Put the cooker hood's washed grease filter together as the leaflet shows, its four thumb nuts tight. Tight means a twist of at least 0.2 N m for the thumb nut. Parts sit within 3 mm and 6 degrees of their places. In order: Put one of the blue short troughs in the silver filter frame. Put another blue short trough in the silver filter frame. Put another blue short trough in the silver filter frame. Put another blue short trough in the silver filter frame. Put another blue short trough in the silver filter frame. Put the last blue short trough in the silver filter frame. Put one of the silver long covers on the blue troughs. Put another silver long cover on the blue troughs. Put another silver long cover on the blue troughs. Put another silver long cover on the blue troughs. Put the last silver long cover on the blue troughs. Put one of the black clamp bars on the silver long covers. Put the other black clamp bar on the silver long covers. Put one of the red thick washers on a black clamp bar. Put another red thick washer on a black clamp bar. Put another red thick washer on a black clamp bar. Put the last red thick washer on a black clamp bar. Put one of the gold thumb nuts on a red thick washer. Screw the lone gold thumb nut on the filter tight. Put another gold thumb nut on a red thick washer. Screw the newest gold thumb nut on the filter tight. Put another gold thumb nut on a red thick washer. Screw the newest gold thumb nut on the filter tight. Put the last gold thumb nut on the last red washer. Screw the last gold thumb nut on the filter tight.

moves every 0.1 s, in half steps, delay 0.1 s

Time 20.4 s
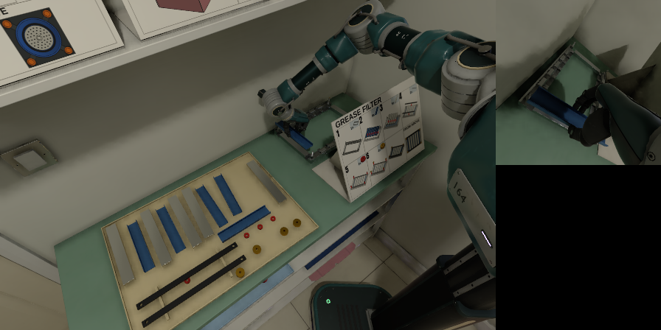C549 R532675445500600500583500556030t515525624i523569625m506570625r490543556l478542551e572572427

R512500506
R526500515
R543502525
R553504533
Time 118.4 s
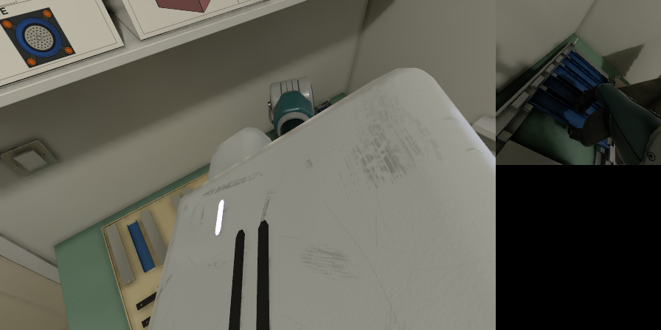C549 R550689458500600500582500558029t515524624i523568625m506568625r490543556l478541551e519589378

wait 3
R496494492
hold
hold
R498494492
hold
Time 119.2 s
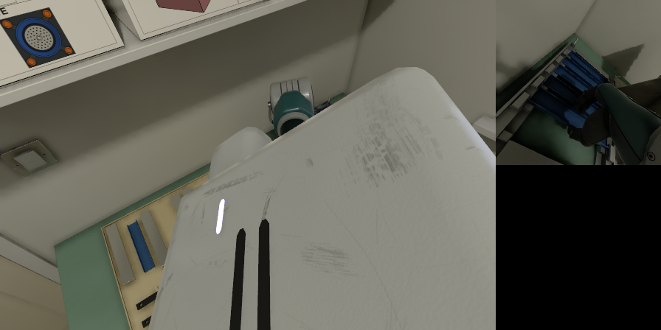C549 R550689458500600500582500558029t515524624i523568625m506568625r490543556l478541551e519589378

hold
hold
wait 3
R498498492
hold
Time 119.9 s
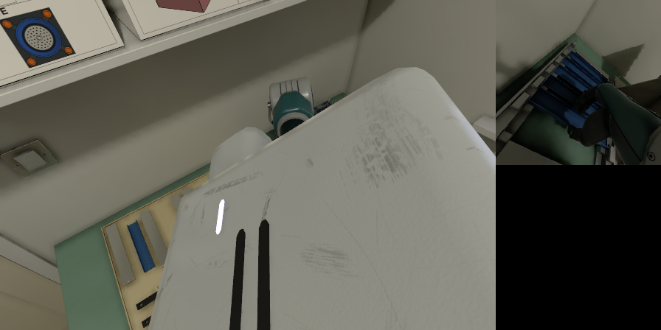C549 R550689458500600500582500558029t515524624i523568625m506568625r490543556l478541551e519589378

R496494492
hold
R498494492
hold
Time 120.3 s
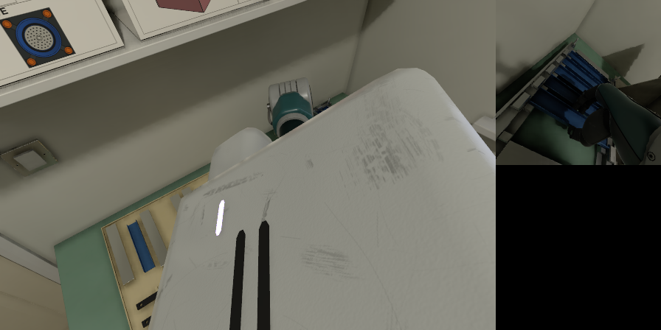C549 R550690458500600500582500558029t514524624i523568625m506568625r490543556l478541551e518590377

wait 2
Rt501513497i500494498m500495498
Rt500505499i500498499m500498499
Rt500499500i500501500m500501500
Rt500499500m500501500
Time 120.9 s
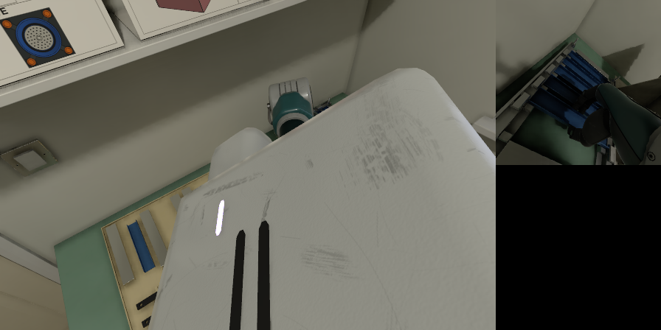C549 R550690458500600500582500558030t514523624i524568625m506568625r490543556l478541551e519590378

Rt500499500i500502500m500502500
Rt500498500i500503500m500503500
Rm500503500
Rm500504501
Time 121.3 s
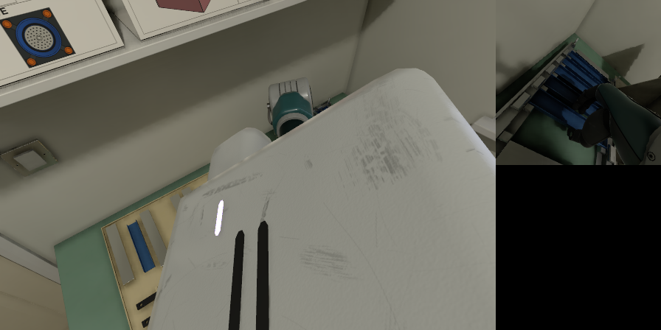C549 R550690458500600500582500558034t514521624i524570625m506569625r490543556l478541551e519590378

Rt501500500
Rt500501500i500503501
R498494490m500504501
hold
hold
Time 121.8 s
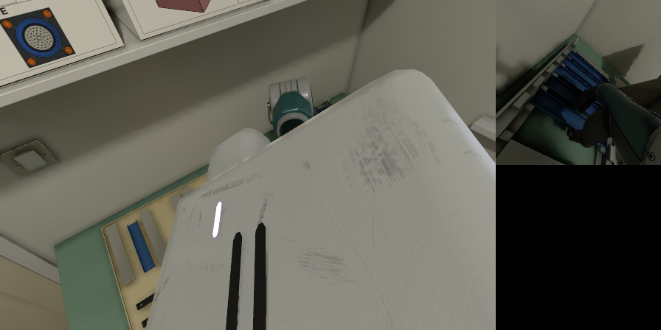C549 R550689458500600500582500558036t514521624i523571626m506571625r490543556l478541551e519589377

R500490492i500502500
R500484492
R502478492m500503501
R500472492m500503501
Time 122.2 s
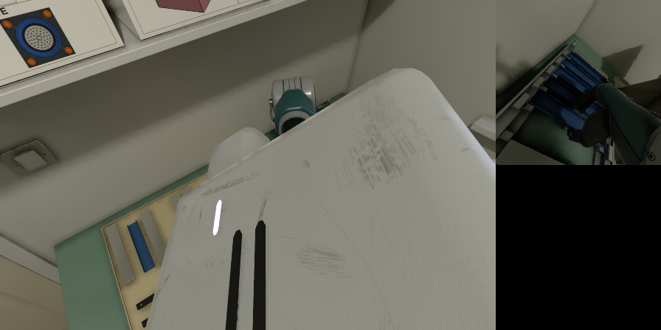C549 R550688458500600500582500558036t514521624i523572626m506572625r490543556l478541551e520588378

R500472492e512480500
R498474492m500500499r500499504l500499503
Ri500499500m500499499
R496492492t501500500r500497504l501498504
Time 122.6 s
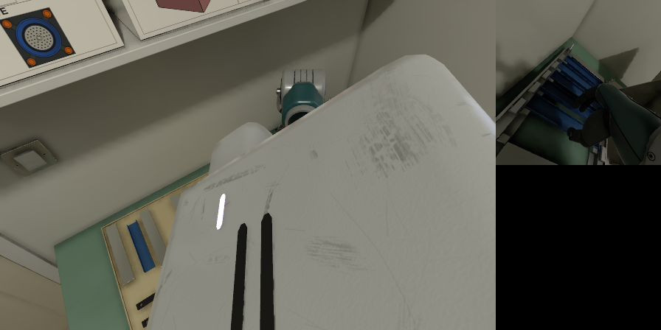C549 R551683458500600500582500558038t514521624i523573626m506574626r490542558l478541553e524583377

Rr500499505l501499504
Rr500499505l500499504
Rr500500504l500500504
Rl500500502
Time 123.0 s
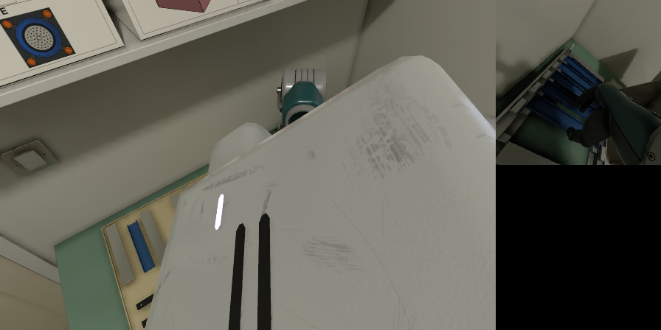C549 R550683458500600500582500558037t515521624i523572626m506573625r490540564l479539558e525583377

R494490486t500498500i500502500m501501500r500500501
R486478478
R471470465
R451472451
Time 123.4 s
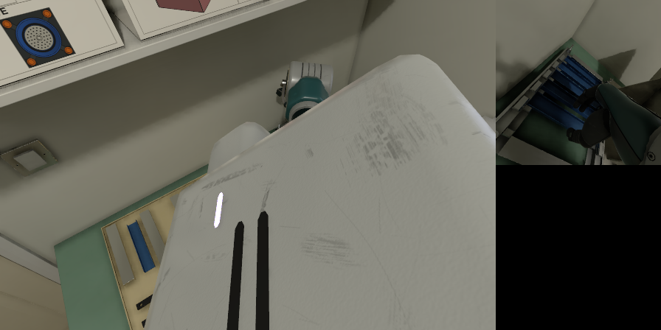C549 R548681456500600500582500558040t515519624i523574626m507574625r490540566l479539559e527579377

R433480441
R423488440
R421494442500502500500
R423498440
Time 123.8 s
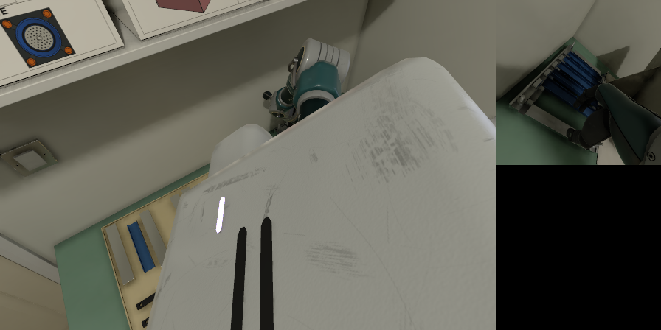C549 R534677445501600500582499558040t515519624i523574626m507574625r490540566l479539559e531568375

R427500438e504496498
R429498438
R429496441500500502500
R429498446
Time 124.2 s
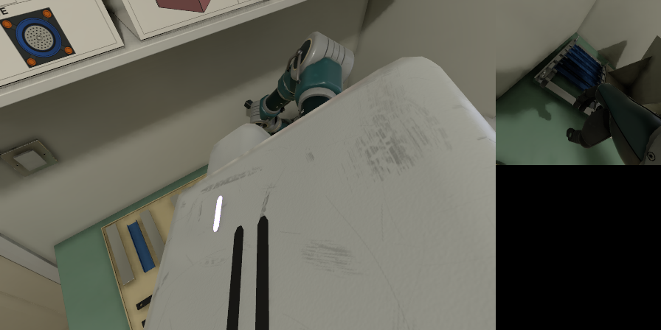C549 R518677432501600501582499557040t515519624i523574626m507574625r490540566l479539559e532566374

R427502446
R427504442
R427502440
R425500440
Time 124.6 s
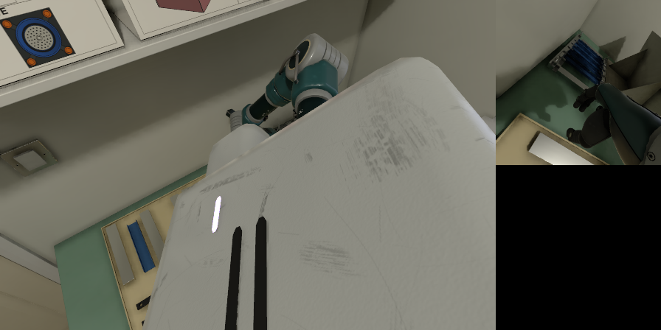C549 R503677421500600501582499557040t515519624i523574626m507574625r490540566l479539559e530567375

R427500442500502500500
R429504442
R429504440
R427500440
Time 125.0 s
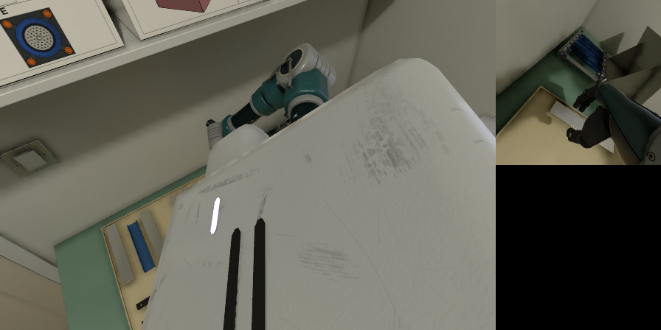C549 R487677409501600501583499556040t515519624i523574626m507574625r490540566l479539559e525573376

R427500438
R429502440
R429504440
R431502439
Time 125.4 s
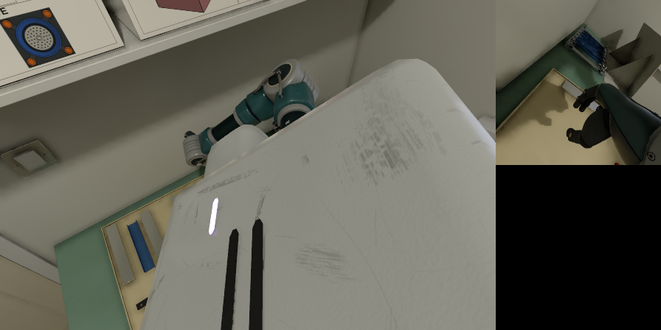C549 R471678396501600501583499556040t515519624i523574626m507574625r490540566l479539559e518581378

R433500439
R433500439
R431502439
R433502439e442542487
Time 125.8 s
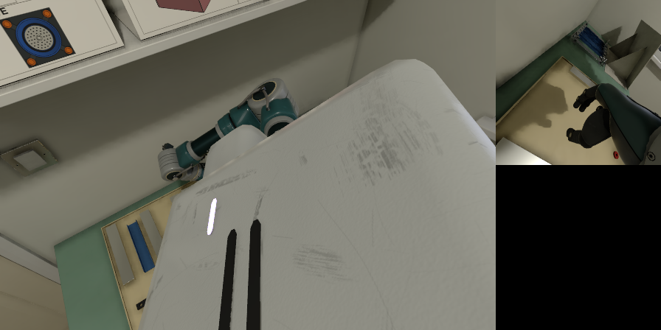C549 R456678384501600501583499556040t515519624i523574626m507574625r490540566l479539559e509592377

R431500437
R429500438
R429502438
R427502440
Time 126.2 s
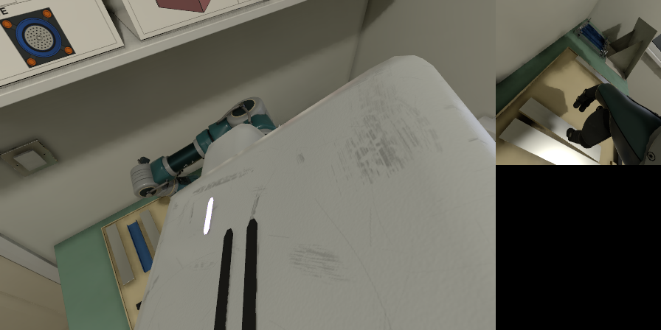C549 R441679371501600501583499556040t515519624i523574626m507574625r490540566l479539559e495601374

R429500440
R433500441e429522466
R433500441e425504464
R431502439e421490458
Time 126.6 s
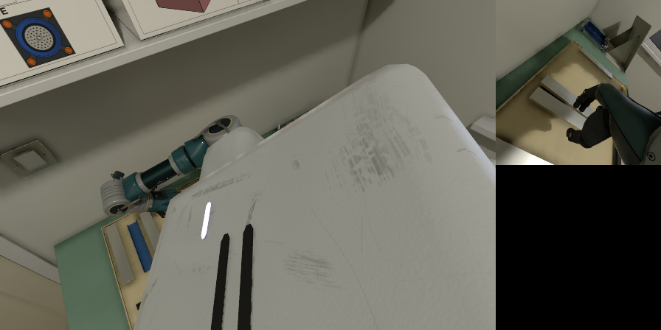C549 R425679359501600501583499556040t515519624i523574626m507574625r490540566l479539559e481608367

R431502437e417482452
R431502437e417478446
R429504440e423488440
R431510443e431504431
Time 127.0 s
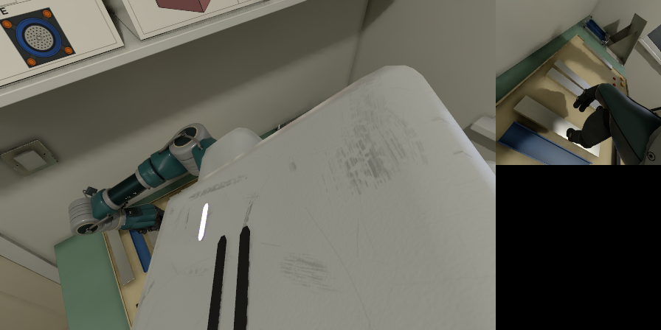C549 R410680346501600501583499556040t515519624i523574626m507574625r490540566l479539559e463605357

R445518453
R465520469
R486516484
hold
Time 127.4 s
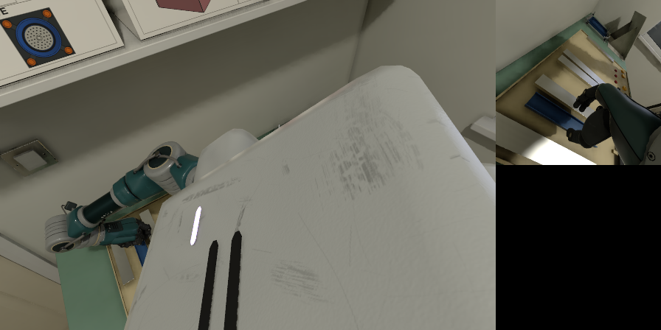C549 R399684338501600501583499556040t515519624i523574626m507574625r490540566l479539559e451607344

hold
hold
hold
R502500498
R504502498
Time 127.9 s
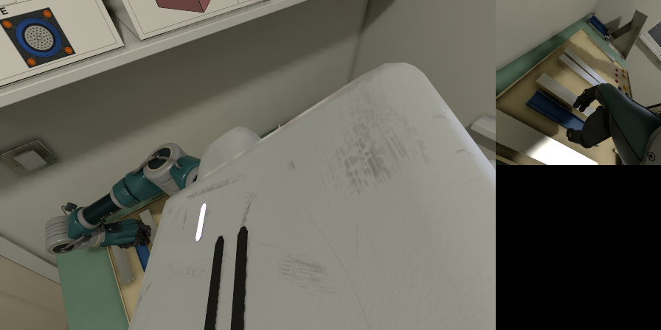C549 R399684338500600501583499556040t515519624i523574626m507574625r490540566l479539559e451607343

R504504500
R504508500500502502500
R504510500
R504510502
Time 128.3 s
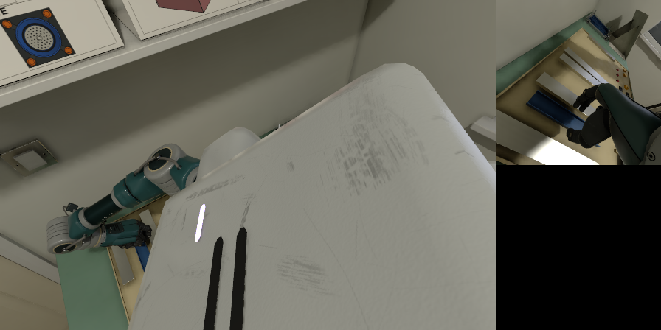C549 R399686338500600500583500556040t515519624i523574626m507574625r490540566l479539559e451608343

R502508500
R502508498
R502508498
R502510498
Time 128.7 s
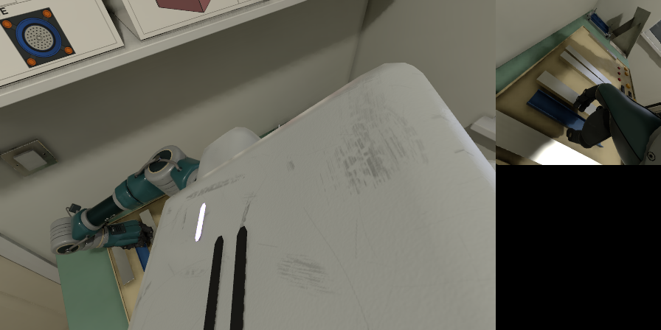C549 R399688338500600500583500556040t515519624i523574626m507574625r490540566l479539559e451609343

R502508498
R502504498
R502502500
hold
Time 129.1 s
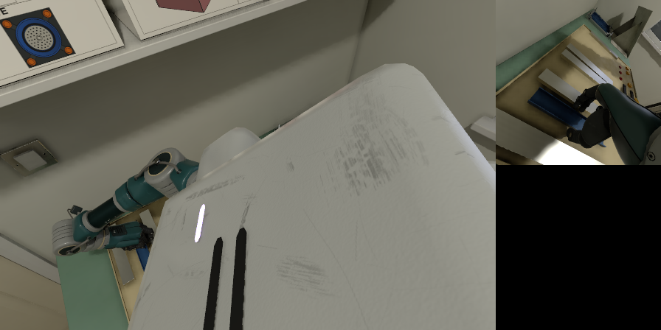C549 R399690338500600500583500556040t515519624i523574626m507574625r490540566l479539559e451610342

Rm499502501
hold
hold
R504498498498500500500m500501500
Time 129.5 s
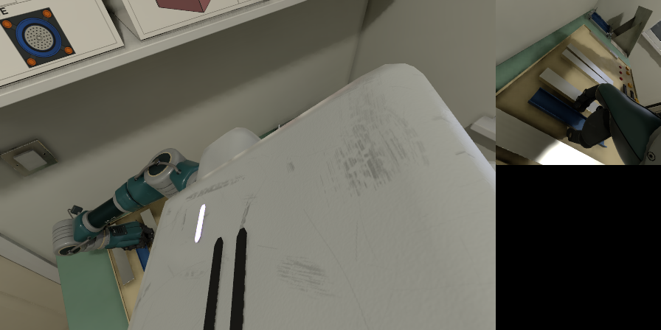C549 R399690339500600500583500556040t515519624i523574626m506575626r490540566l479539559e451610342

Rt500496500i500505500m500505500
R504500498
R506500498
R508498500
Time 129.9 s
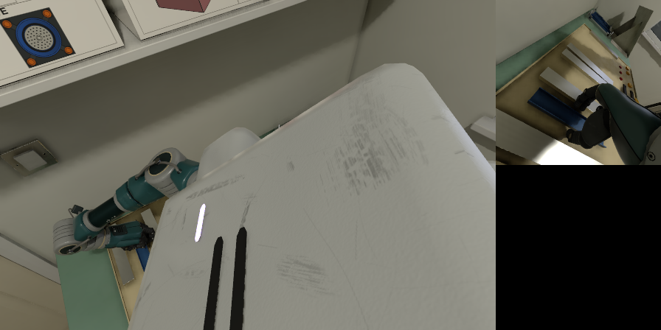C549 R399690339500600500583500556046t515516624i523578626m506578626r490540566l479539559e451610342

R506498502m501501500
Rm501500500
hold
hold
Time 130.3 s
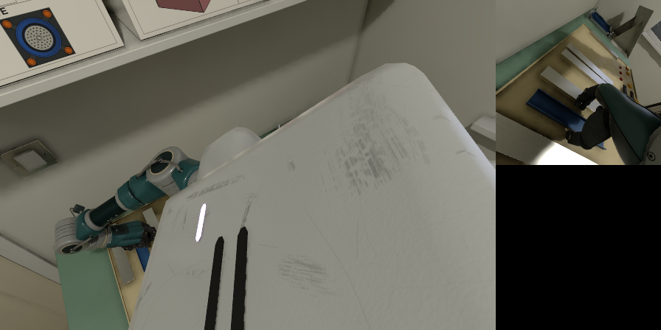C549 R400690339500600500583500556049t515515624i523579626m507579626r490540566l479539559e452610343

R500498496t500505500i500495500m500495500
R496498494i500498500m499497500
R496500494t500502500i500498500
R500502496t500502500i500498500m500498500
R504504498t500507499i500495499m500495499r500500499l500500499
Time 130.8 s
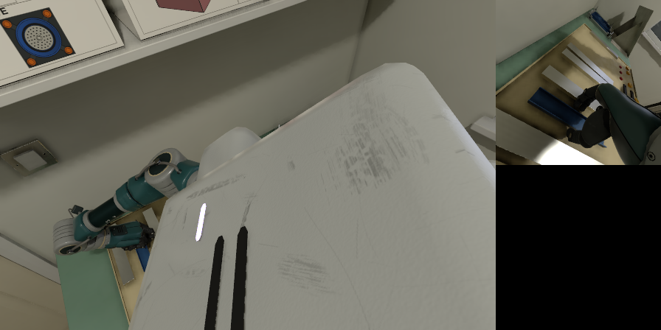C549 R399690338500600499583500556042t515519624i523576626m506576626r490540566l479539559e451610342

Rt500502500i500498500m500498500r500500501l500500501
R502500498t500499500l500500501
Rm500502500r500500501
hold
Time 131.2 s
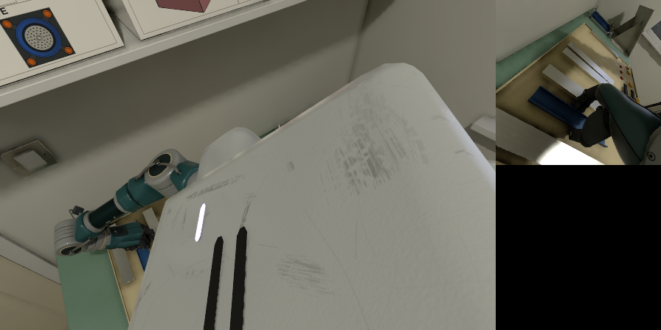C549 R399691338500600500583500556037t515521624i523574625m506573625r490540566l479539560e451610342

hold
Rt500503500i500497500m500497500
Rt500505500i500494500m500495500
Rt500505500
Rt500505500i500494500m500495500
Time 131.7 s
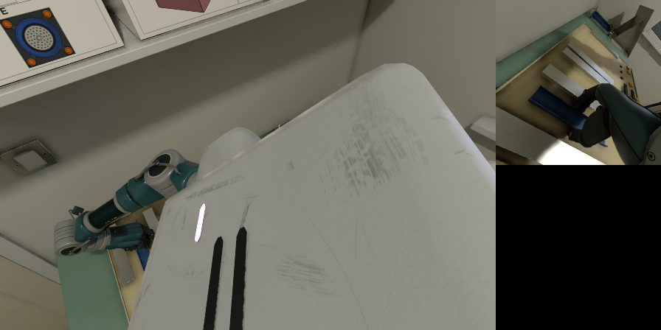C549 R399691338500600500583500556034t515522624i523571626m506572625r490540566l478539560e451610341

Rt500499500i500499500m500495500
Rt500504499i500497499m500499499r500500499l500500499
Rt501510498i499495499m500498499r500500497l500500498
Rt501517496i499493498m500496498l501500497
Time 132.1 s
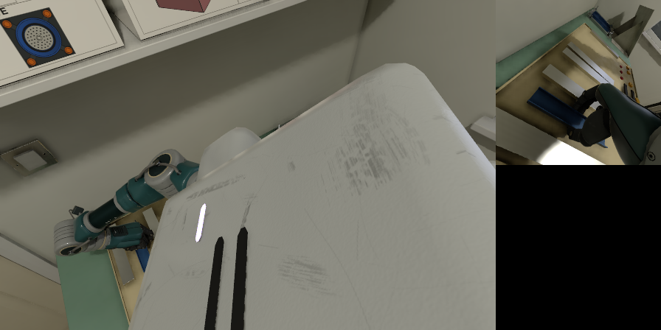C549 R399691338500600500583500556032t515522625i524568626m506568625r490540566l478539560e451610342

Rm500494498r500500497
Ri499491498m500493498r500500497l501501497
Rr500500497
R504496498r500500497l500500498e500508504
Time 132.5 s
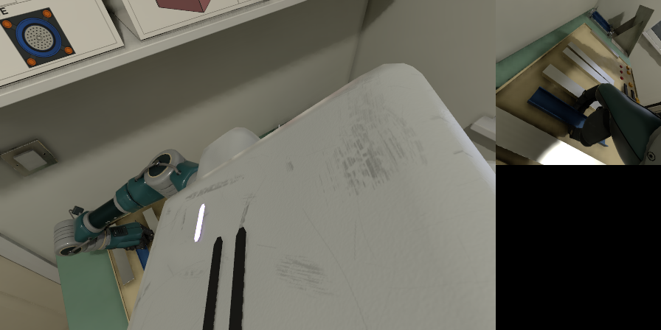C549 R399691338500600500583500556029t515525624i523569626m506569625r490540562l479540556e451610341

R504484500r500500497l500500498
R506466504
R512446512r500501497l500501498
R524438521e521462538
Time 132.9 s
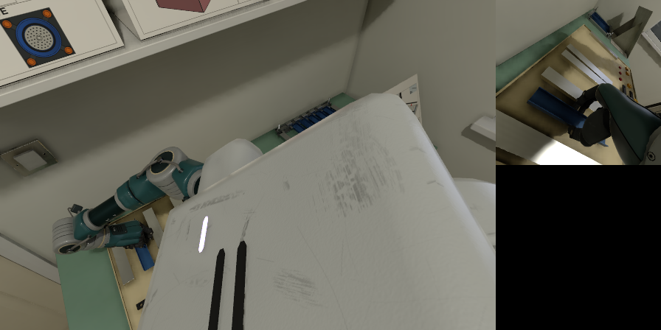C549 R399688339500600500583500556029t515524624i523568626m506569625r490540559l479540554e452610344

R541454533e529460547
R553478543t502515497r499501499l500501498e539472549
R561494547
R565496549
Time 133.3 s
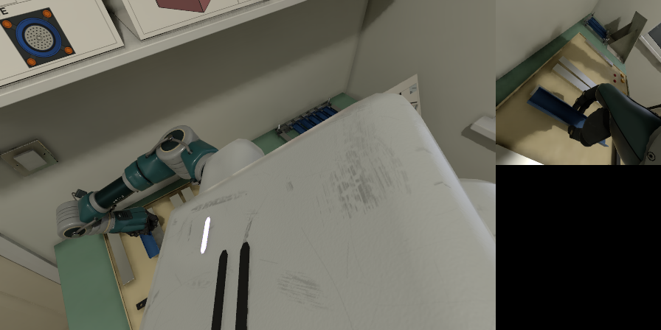C549 R407679346500600500583501556029t515524624i523568626m506569625r490541557l479541552e459602354

R567500549r500502499
R565498547
R565496547
R567494549
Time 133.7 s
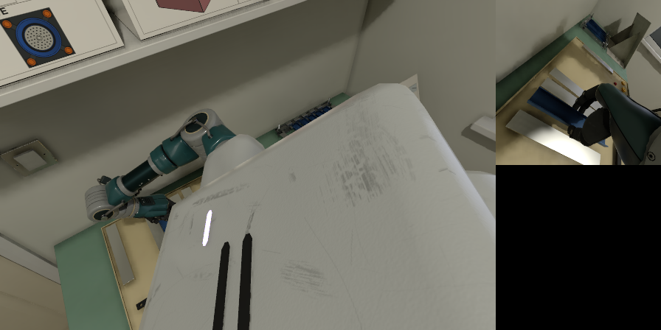C549 R420679356500600500583501556029t515524624i523568626m506569625r490543556l478542551e471600364

R569494551
R569496553
R567498551
R565498551
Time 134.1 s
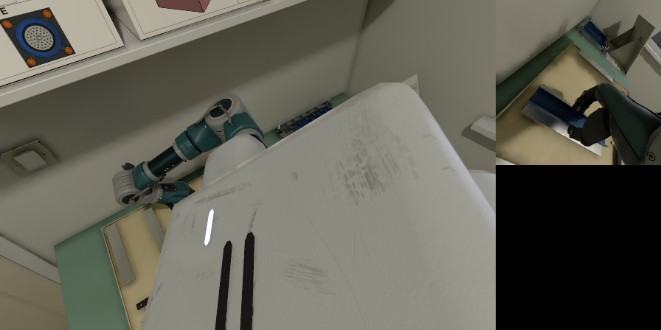C549 R434678368500600499583501556029t515524624i523568626m506569625r490543556l478542551e485596372

R565498549
R565498549
R567496553
R567496555
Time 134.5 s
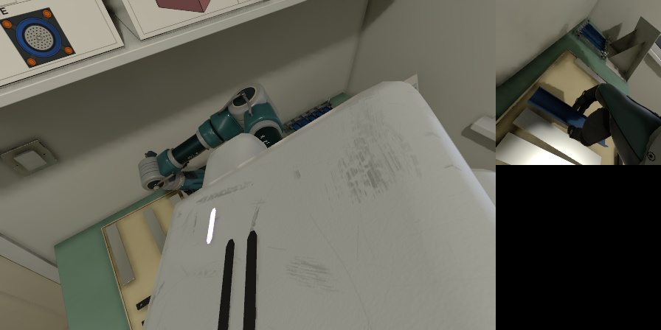C549 R448678379500600499583501556029t515524624i523568626m506569625r490543556l478542551e499593376

R569496551
R569494549
R569494549
R567496549
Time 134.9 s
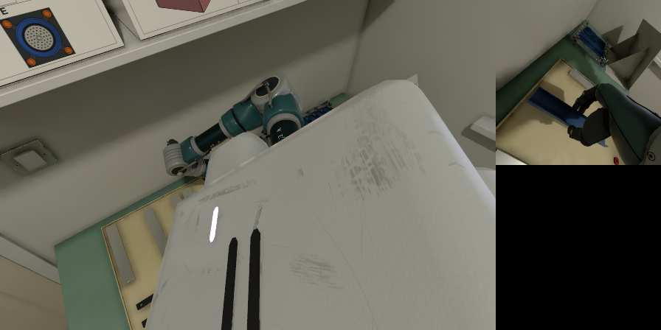C549 R462678390500600499583501556029t515524624i523568626m506569625r490543556l478542551e512588378

R567498549
R567496549
R565496549
R565496549502498500500e544486495
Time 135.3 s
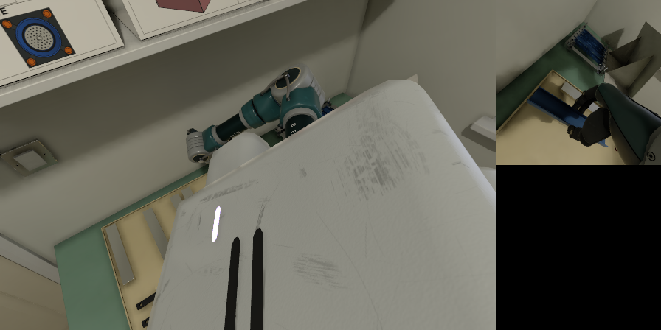C549 R477677401500600499583501556029t515524624i523568626m506569625r490543556l478542551e524583377

R567496551
R567496551
R569496551
R567496549
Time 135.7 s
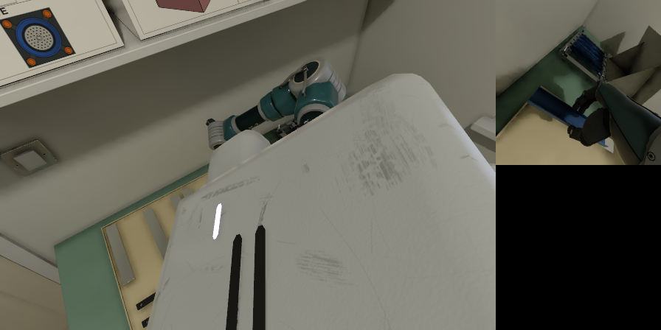C549 R491677412500600500582500557029t515524624i523568626m506569625r490543556l478542551e533579376

R565498549
R565500549
R565498549
R563496547e518498494
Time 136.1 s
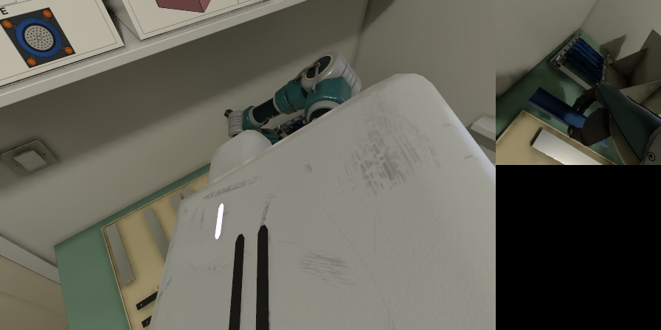C549 R505677423500600500583500556029t515524624i523568626m506569625r490543556l478542551e539576374

R565500547e514504496
R565504549
R567504551
R565502551
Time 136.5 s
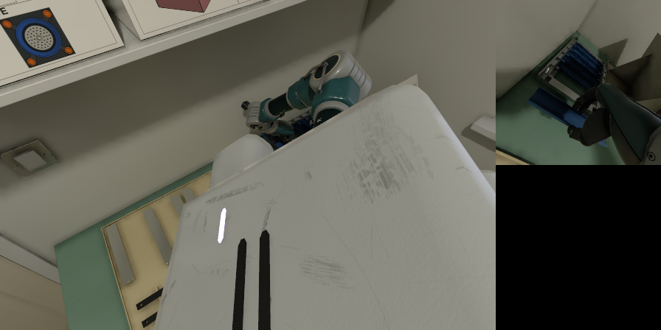C549 R519677434500600500583500556029t515524624i523568626m506569625r490543556l478542551e543575372

R563502551
R561506547
R559520543e480530510
R553530537e472538513
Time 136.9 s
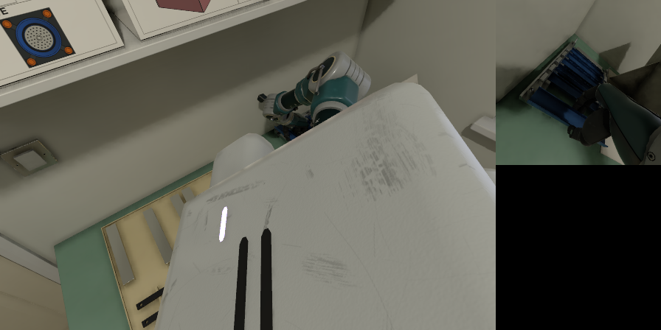C549 R533679445500600500583501556029t515524624i523568626m506569625r490543556l478542551e542576373

R532530521e468534513
R514520508
R504508498
R500500496
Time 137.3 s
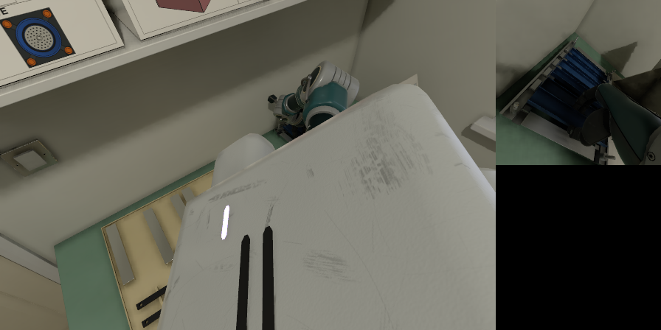C549 R541685451500600500582500557029t515524624i523568626m506569625r490543556l478542551e538581375

hold
hold
hold
hold
R496498492
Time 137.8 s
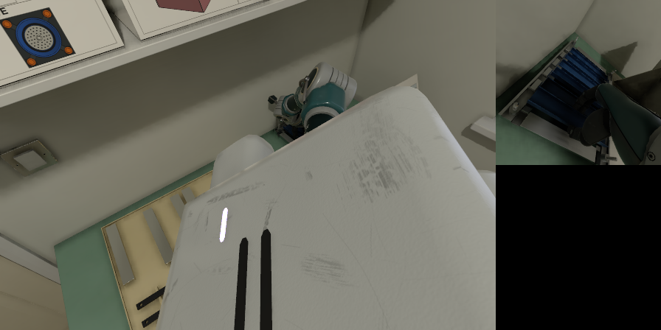C549 R541686451500600500583500556029t515524624i523568626m506569625r490543556l478542551e537582375

hold
R498496492
hold
hold
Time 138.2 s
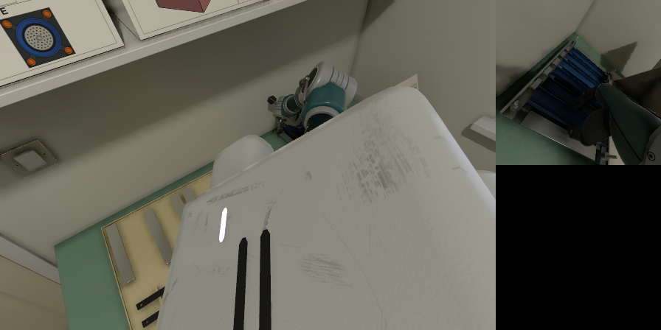C549 R540686450500600500583500556029t515524624i523568626m506569625r490543556l478542551e537582375

R500500500
R502502502
R500504502
R500504498
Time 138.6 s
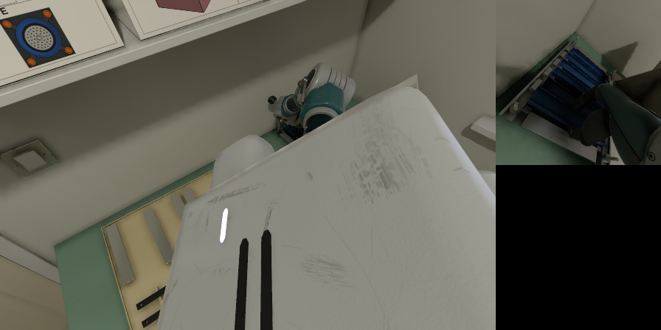C549 R541686451500600500583500556029t515524624i523568626m506569625r490543556l478542551e537582375

R498502496
hold
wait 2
R500498492
R502498490
